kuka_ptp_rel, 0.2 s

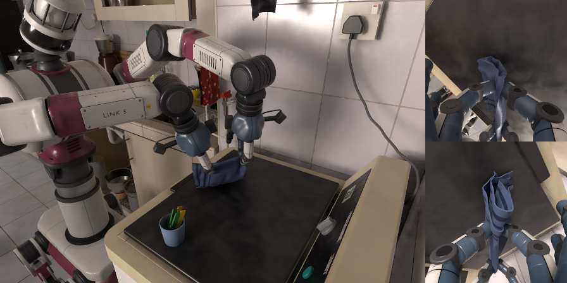R joints 117 8 84 72 -66 -69 -80, 613 105 85, 4 40 -92, -80 57 21, 0, tips 0 -11 146, 23 78 145, 0 6 148, -23 78 145. L joints 136 -4 13 47 -14 -89 148, 674 177 97, -17 14 -98, 69 -70 -21, 0, tips 0 11 144, 23 -80 144, 0 -5 146, -23 -78 145. Torso joints 155. Camera 988 -352 459, -55 70 -46, 80 60 -3

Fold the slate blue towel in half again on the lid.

R: PTP_REL {A1 -0.53, A2 -0.53, A3 0.73, A4 -1.75, A5 0.70, A6 -1.65, A7 -1.20}
R: GRIP(0.3)
L: PTP_REL {A1 -1.79, A2 -0.28, A3 0.06, A4 -3.85, A5 0.29, A6 -3.41, A7 -0.71}
